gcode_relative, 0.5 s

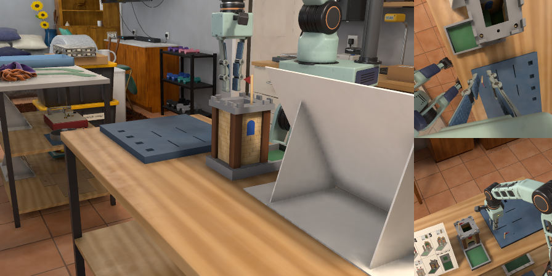R 469 -22 1009, 1 2 -100, 95 -30 0, 22. Base. Camera 1335 655 1183, -72 -63 -29, -66 75 1

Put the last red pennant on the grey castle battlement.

G91 G1 X-32.3 Y-42.9 Z-59.8 A-0.1 B0.2 C0.6 S22.0
